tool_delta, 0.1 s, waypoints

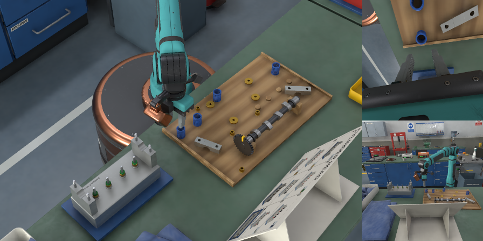R -50 1426 1201, 0 100 0, 77 0 -64, 38. Camera 1533, -2 77 64, 100 2 0

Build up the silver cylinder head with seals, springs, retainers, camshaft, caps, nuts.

R519500526500500500500
